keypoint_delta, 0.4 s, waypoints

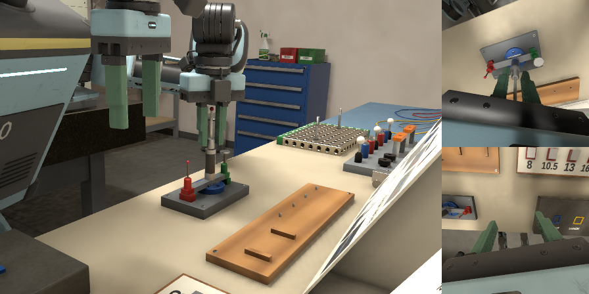R -104 98 513, 0 100 0, -31 0 -95, 70. L -12 188 751, 0 100 0, 90 0 43, 22. Camera 310, 1 26 96, 100 -4 0

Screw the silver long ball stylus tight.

R500500500 L500500500492500496507500503
